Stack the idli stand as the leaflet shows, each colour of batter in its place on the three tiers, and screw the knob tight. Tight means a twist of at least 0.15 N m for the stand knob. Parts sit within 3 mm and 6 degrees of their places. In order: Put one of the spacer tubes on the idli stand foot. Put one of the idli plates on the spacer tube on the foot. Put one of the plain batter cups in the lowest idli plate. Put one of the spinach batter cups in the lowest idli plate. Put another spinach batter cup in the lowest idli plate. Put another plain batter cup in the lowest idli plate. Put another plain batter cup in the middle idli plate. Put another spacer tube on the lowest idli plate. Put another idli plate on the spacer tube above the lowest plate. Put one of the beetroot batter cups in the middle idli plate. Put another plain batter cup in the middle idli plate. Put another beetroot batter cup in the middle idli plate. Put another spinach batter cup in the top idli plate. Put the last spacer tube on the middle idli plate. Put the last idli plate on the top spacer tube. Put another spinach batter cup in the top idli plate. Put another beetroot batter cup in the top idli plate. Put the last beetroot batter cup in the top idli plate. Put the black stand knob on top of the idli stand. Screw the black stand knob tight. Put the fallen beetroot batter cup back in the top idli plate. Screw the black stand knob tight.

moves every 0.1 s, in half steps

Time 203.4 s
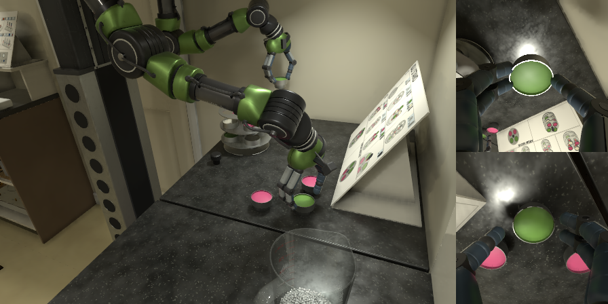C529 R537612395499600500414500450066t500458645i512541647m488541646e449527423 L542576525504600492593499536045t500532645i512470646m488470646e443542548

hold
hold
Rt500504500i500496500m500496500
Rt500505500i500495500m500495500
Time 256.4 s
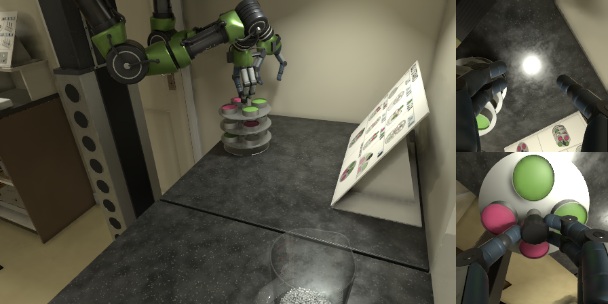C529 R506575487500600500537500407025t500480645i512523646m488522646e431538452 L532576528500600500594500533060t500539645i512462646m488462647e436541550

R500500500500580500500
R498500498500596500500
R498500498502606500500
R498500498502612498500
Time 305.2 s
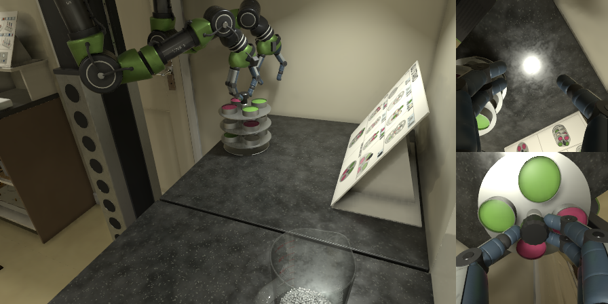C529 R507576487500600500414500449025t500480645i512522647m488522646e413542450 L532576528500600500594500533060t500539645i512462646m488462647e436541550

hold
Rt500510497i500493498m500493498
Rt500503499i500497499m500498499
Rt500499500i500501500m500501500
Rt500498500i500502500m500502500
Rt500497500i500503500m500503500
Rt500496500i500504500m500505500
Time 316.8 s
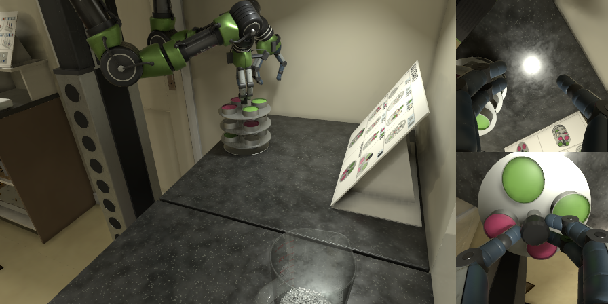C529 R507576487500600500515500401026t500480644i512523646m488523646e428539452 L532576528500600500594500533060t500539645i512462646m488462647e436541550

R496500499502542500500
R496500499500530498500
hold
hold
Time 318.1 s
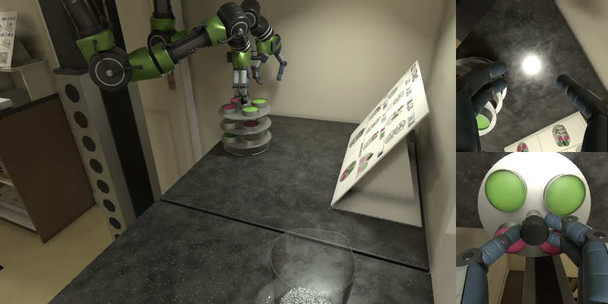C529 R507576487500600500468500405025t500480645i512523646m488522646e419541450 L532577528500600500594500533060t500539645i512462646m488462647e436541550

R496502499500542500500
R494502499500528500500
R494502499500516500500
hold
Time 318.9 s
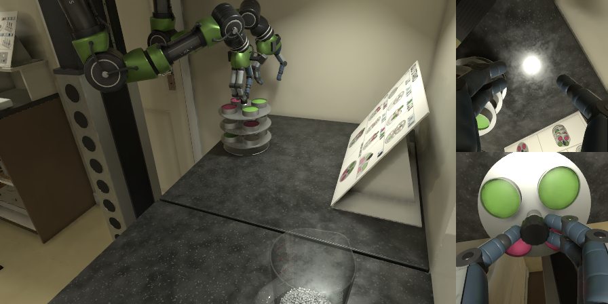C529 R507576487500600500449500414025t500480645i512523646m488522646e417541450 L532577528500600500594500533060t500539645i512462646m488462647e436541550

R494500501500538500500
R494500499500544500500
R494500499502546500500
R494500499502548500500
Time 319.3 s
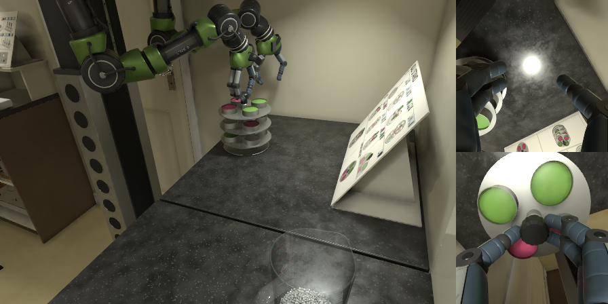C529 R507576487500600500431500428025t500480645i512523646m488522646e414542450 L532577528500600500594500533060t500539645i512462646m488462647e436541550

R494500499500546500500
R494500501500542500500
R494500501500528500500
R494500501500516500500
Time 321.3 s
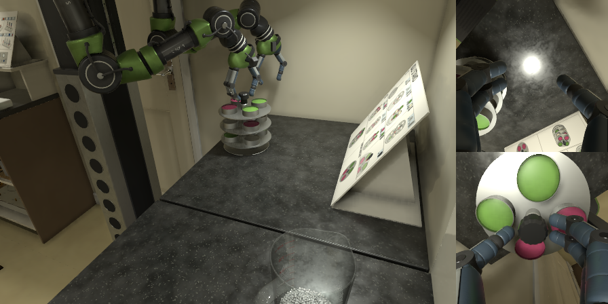C529 R507576487500600500415500447042t500470645i512528646m488529646e413542450 L532576528500600500594500533060t500539645i512462646m488462647e437541550

R494498499500434500500
R496498499500408500500
R496498499500388500500
R496496501500374500500
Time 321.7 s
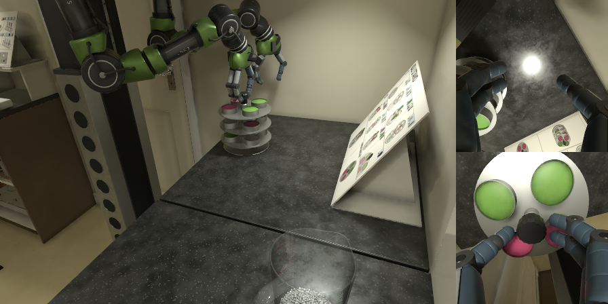C529 R506577487500600499447499415042t500470645i512528646m488529646e416541450 L532576528500600500594500533060t500539645i512462646m488462647e437541550

R498496502502368500500
R498496502502370500500
R500496500502382500500
R498496500502398502500
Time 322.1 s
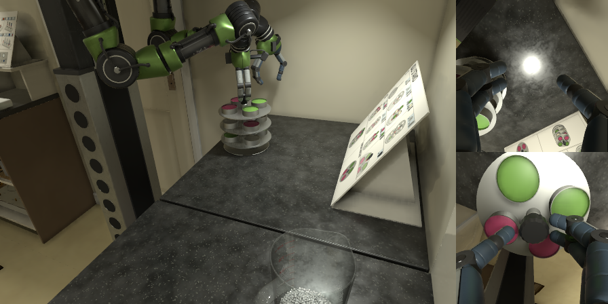C529 R506576487501600499517499401042t500470645i512529646m488529646e426539451 L532577528500600500594500533060t500539645i512462646m488462647e437541550

R498496498500424502500
R496496501500456502500
hold
R496498499500494500500
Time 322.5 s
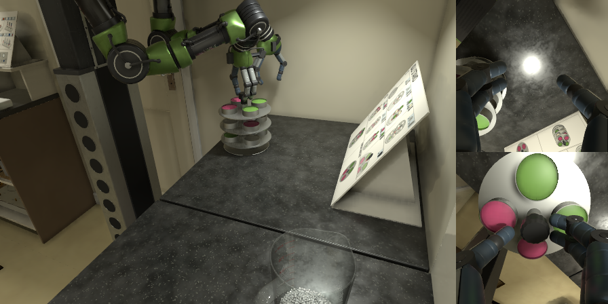C529 R506576487500600500548500412042t500470645i512529646m488529646e432537453 L532577528500600500594500533060t500539645i512462646m488462647e436541550

R498500498t500504500i500496500m500495500
hold
Rt500504500i500496500
Rt500504500i500496500m500495500
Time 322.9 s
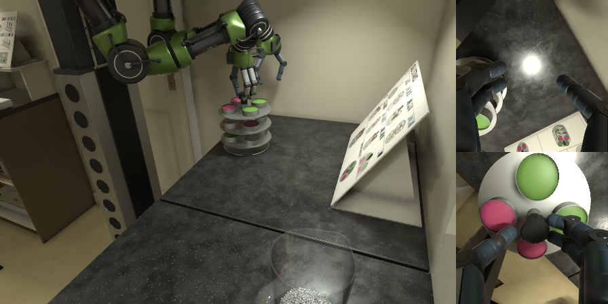C529 R506576487500600500549500413034t500474645i512526646m488525646e432537453 L532576528500600500594500533060t500539645i512462646m488462647e436541550

R498498500t500504500i500496500m500496500
Rt500504500i500501500m500495500
Rt500504500m500501500
Rt500504501
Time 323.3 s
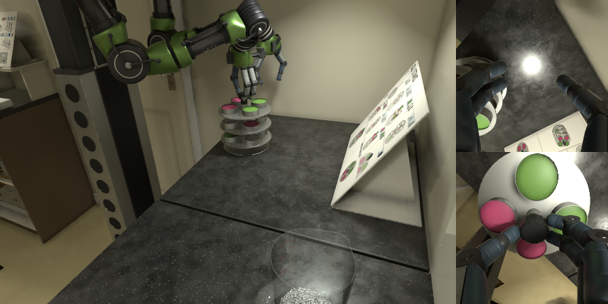C529 R506576487500600500549500413029t500478645i512526646m488523647e432537453 L532576528500600500594500533060t500539645i512462646m488462647e436541550

Rt500499500i500499500m500498499
Rt500502499i500496500m500493499
Rt500504498i500494499m500492498
Rt500505498
R498500500500506500500t500506498i500495498m500493498
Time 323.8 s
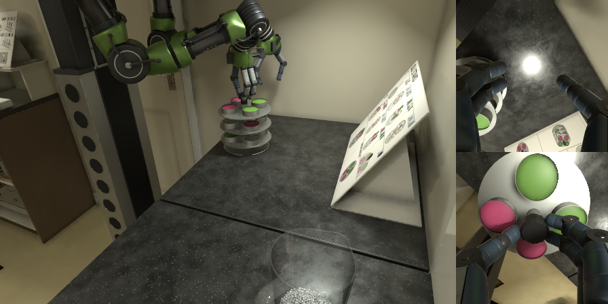C529 R506576487500600500549500413027t500479645i512524646m488522647e432537453 L532577528500600500594500533060t500539645i512462646m488462647e436541550

R498502502500520500500t500507497i500494498m500492498
R498502502500532500500t500507498
R498502502500542500500
R498502500500548500500t500508498i500493499m500491498
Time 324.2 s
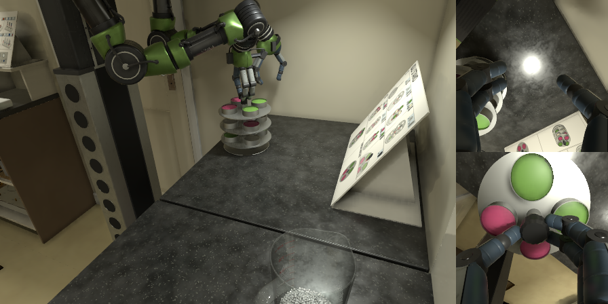C529 R506576487500600500535500407026t500480644i512524646m488522646e430538452 L532576528500600500594500533060t500539645i512462646m488462647e436541550

R498502500500550500500t500509497i500492498m500490497
R498502500502550500500t500510497m500489497
R498502500502546500500i500492498
R498502498502536498500
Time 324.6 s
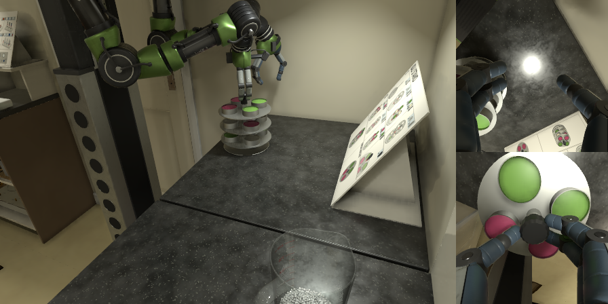C529 R506576487500600500508500400026t500480644i512523646m488522646e426539451 L532576528500600500594500533060t500539645i512462646m488462647e436541550

R496502499500522498500
hold
R498502500500504500500
hold
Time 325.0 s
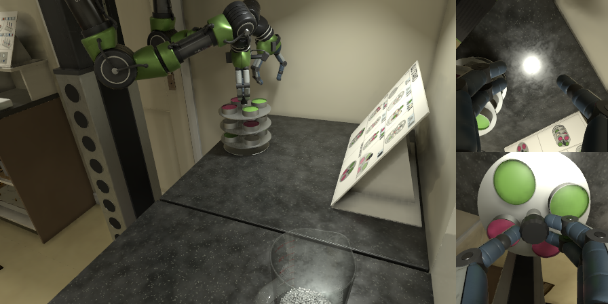C529 R506576487500600500499500400025t500480644i512523646m488521646e424540451 L532576528500600500594500533060t500539645i512462646m488462647e437541550

hold
R496502499500512500500
R496502501500526500500
R496502501500538500500
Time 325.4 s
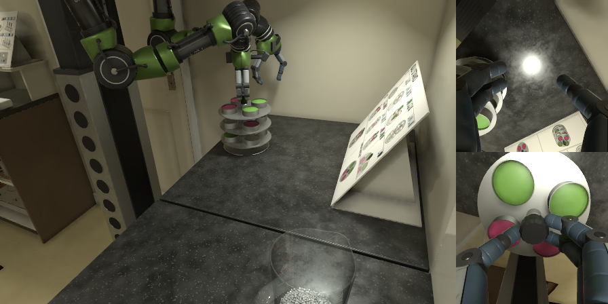C529 R506576487500600500493500400025t500480644i512523646m488521646e423540451 L532576528500600500594500533060t500539645i512462646m488462647e437541550

R496502501500544500500
R496502499500546500500
R496502499500548500500
R496502499500546500500
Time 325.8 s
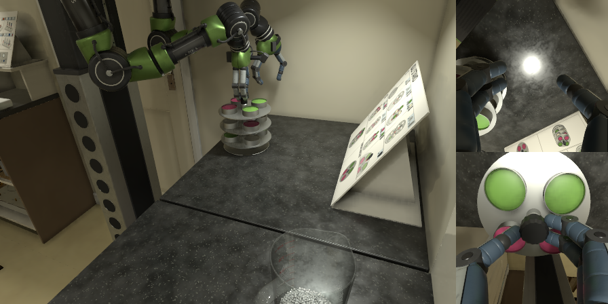C529 R507576487500600500468500405025t500480645i512523646m488521646e419541450 L532576528500600500594500533060t500539645i512462646m488462647e437541550

R496502501500542500500
R496502501500528500500
R496502501500516500500
hold
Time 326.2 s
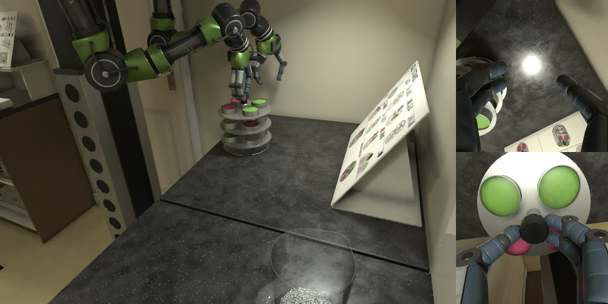C529 R507576487500600500451500413025t500480645i512523646m488521646e417541450 L532576528500600500594500533060t500539645i512462646m488462647e437541550

hold
hold
R494502499500512500500
R494504499500526500500
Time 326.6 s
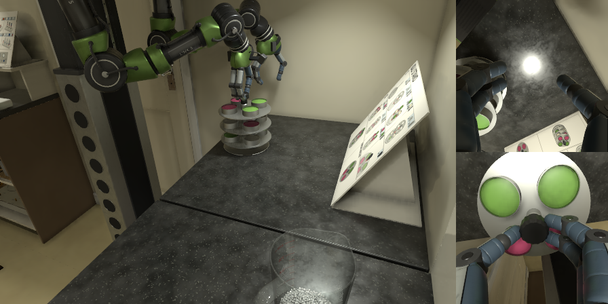C529 R507576487500600500449500414025t500480645i512523646m488521646e417541450 L532576528500600500594500533060t500539645i512462646m488462647e437541550

R494504499500538500500
R496502499500544500500
R496502499500546500500
R496502499500548500500
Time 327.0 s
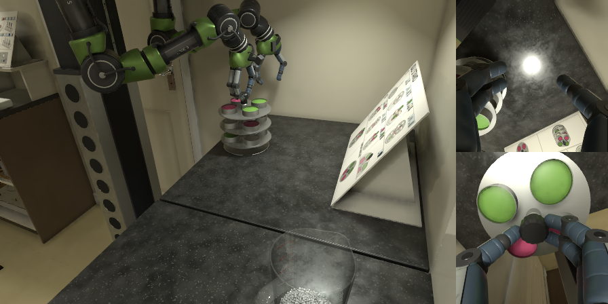C529 R507576487500600500431500428025t500479645i512523646m488521646e414542450 L532577528500600500594500533060t500539645i512462646m488462647e436541550

R494502499500546500500
R494502499500542500500
R494502499500530500500
hold
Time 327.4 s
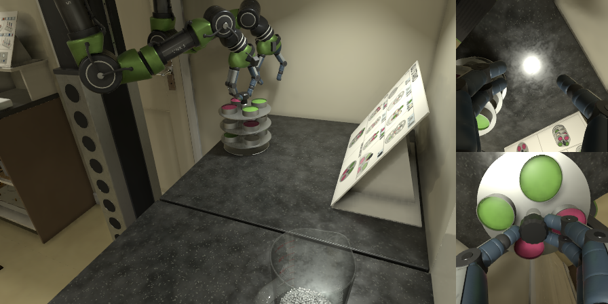C529 R507576487500600500416500446025t500479645i512522646m488521646e413542450 L532577528500600500594500533060t500539645i512462646m488462647e437541550

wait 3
Rt500508498i500495499m500493498
Rt500503499i500498499m500498499
Rt500499500i500501500m500501500
Rt500498500i500502500m500502500
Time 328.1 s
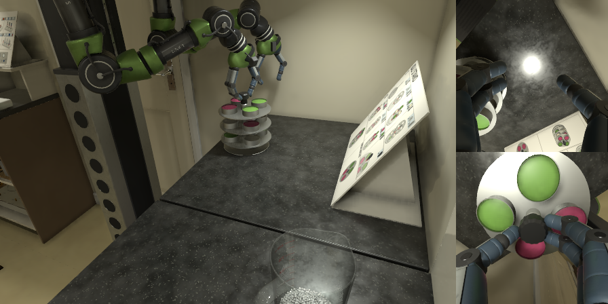C529 R507576487500600500414501448028t500477645i512523646m488521646e412542450 L532576528500600500594500533060t500539645i512462646m488462647e436541550

Rt500497500i500504500m500504500
Rt500497500i500505500m500505500
Rt500494500m500506500
hold
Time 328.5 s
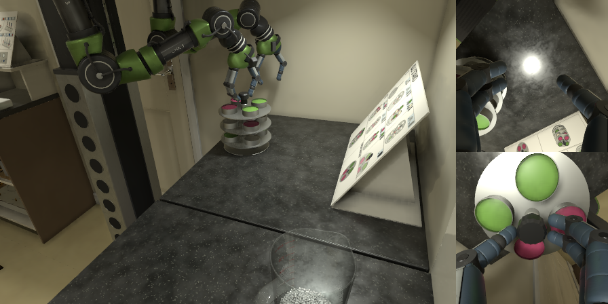C529 R506577487500600500414500448038t500472645i512528646m488527646e412542450 L532576528500600500594500533060t500539645i512462646m488462647e437541550

hold
hold
R498498500500496500500
R496498501500476500500
R496498499500450500500
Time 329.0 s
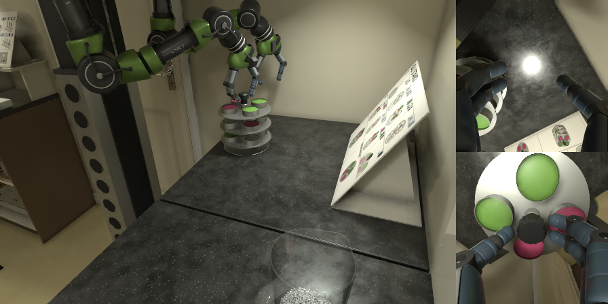C529 R506576487500600500416500445041t500470645i512528646m488528646e412542450 L532576528500600500594500533060t500539645i512462646m488462647e437541550

R496498501500420500500
R498498500500398500500
R498498502500380500500
R500496502502370500500
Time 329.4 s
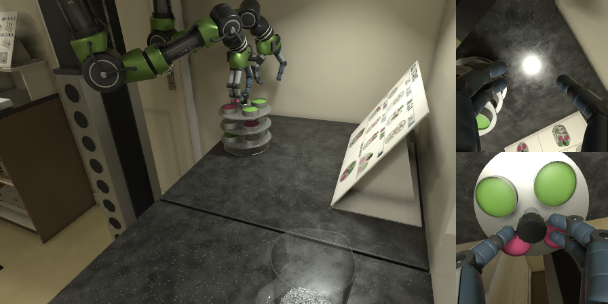C529 R506576487500600499454499411041t500470645i512528646m488528646e417541450 L532576528500600500594500533060t500539645i512462646m488462647e437541550

R500496502502368500500
R500494500502372500500
R498494500502388500500
R498494500502408502500
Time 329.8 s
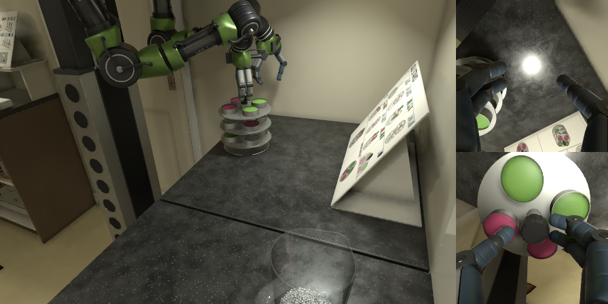C529 R506576487501600499525499403042t500470645i512528646m488528646e428539452 L532577528500600500594500533060t500539645i512462646m488462647e437541550

R496496501500442502500
R498498500500470502500
hold
Rt500503500i500497500m500496500
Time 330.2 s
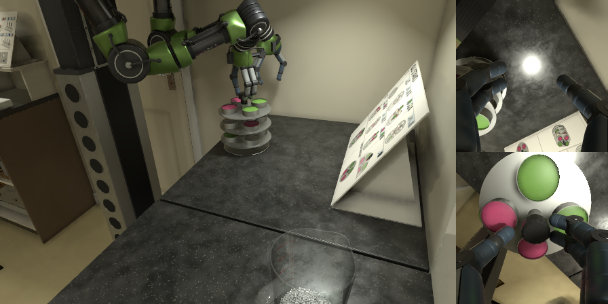C529 R506576487500600500549500413042t500470645i512528646m488528646e432537453 L532576528500600500594500533060t500539645i512462646m488462647e436541550

Rt500504500i500496500
Rt500504500m500495500
Rt500504500i500496500m500496500
Rt500504500i500496500m500501500
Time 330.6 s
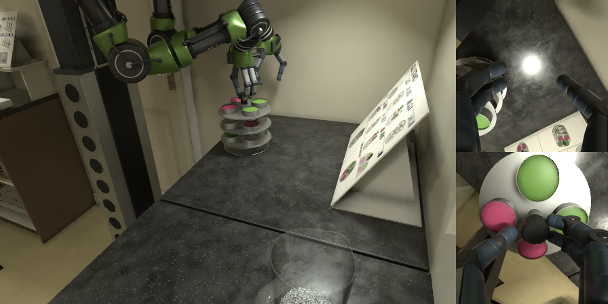C529 R506576487500600500549500413034t500474645i512525646m488525647e432537453 L532576528500600500594500533060t500539645i512462646m488462647e436541550

Rt500504500i500501500m500501500
R496498501t500504500
Rt500504500
Rt500504500
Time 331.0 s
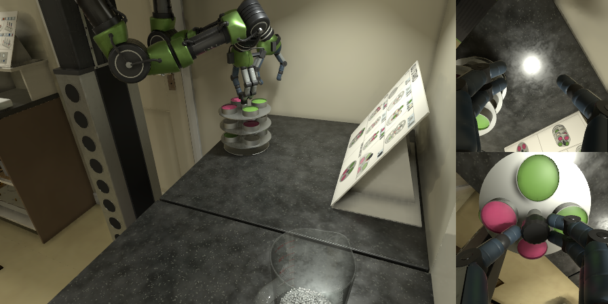C529 R506576487500600500549500413030t500479645i512526646m488526647e432537453 L532576528500600500594500533060t500539645i512462646m488462647e436541550

Rt500504500
R498500498500502498500t500501500i500499500m500498500
R498500498500512498500t500505498i500495499m500494499
R498502498500526500500t500510496i500491498m500490497
R498502498500538500500t500512495i500491498m500490497
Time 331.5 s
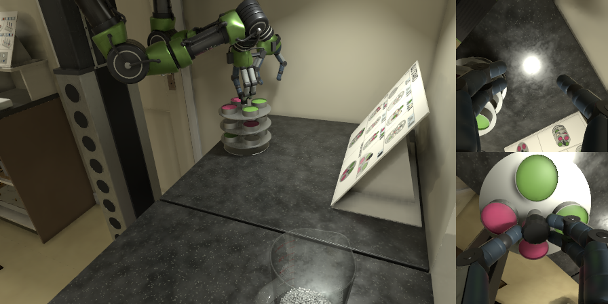C529 R506576487500600500544500410026t500481645i512525646m488525646e431538453 L532577528500600500594500533060t500539645i512462646m488462647e436541550

R498502498500546500500i500491498m500490497
R498502498500550500500
R498502498500550500500
R498502498500548500500
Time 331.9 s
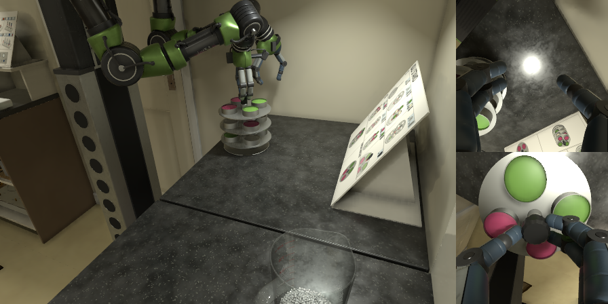C529 R506576487500600500518500402025t500481644i512524646m488524646e427539452 L532576528500600500594500533060t500539645i512462646m488462647e437541550

R498502498500542500500
R498502498502530498500
hold
hold
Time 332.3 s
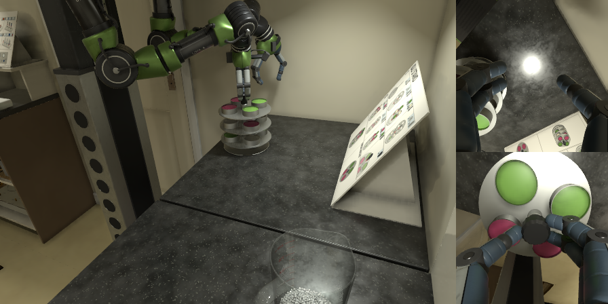C529 R507576487500600500499500400025t500481644i512524646m488524646e424540451 L532576528500600500594500533060t500539645i512462646m488462647e437541550

hold
hold
R497502496500512500500
R495502497500524500500
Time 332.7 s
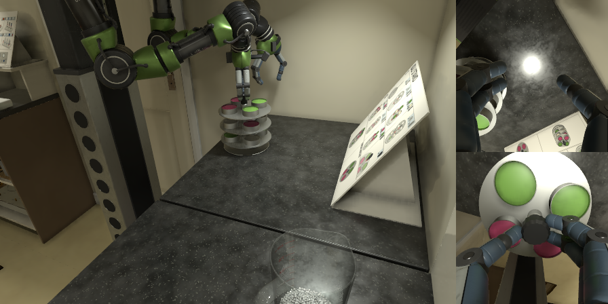C529 R507576487501600500495500400025t500481644i512524646m488524646e424540451 L532577528500600500594500533060t500539645i512462646m488462647e437541550

R495502497500538500500
R495502497500544502500
R495502497500548502500
R496502499500548500500
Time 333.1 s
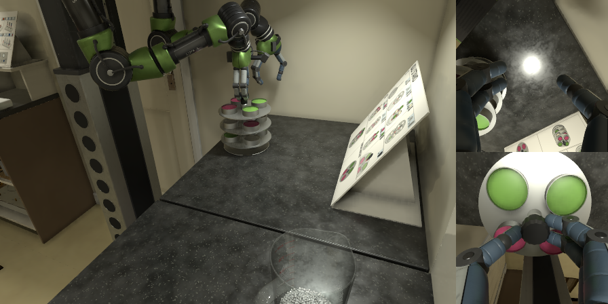C529 R507576487500600500471500404025t500481644i512523646m488523646e420541450 L532577528500600500594500533060t500539645i512462646m488462647e437541550

R496504499500546500500
R495504497500540500500
R494504497500528500500
hold
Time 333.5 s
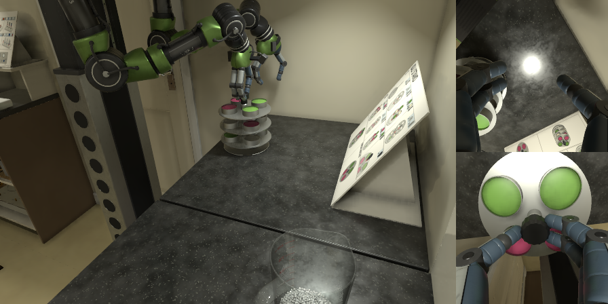C529 R507576487500600500452500412025t500481644i512523646m488523646e417541450 L532576528500600500594500533060t500539645i512462646m488462647e437541550

hold
hold
hold
R494502499500512500500
R494502497500526500500
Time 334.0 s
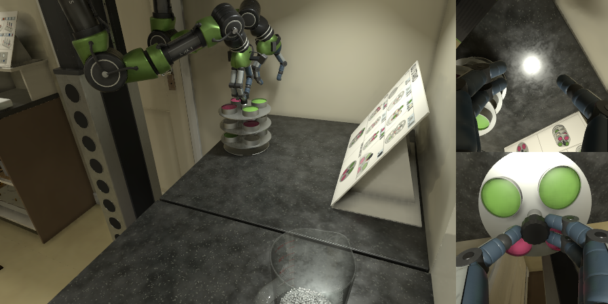C529 R507576487501600500449501414025t500481644i512523646m488523646e417541450 L532577528500600500594500533060t500539645i512462646m488462647e437541550

R494502497500538500500
R494502497500544500500
R494504497500548500500
R494504499500548500500
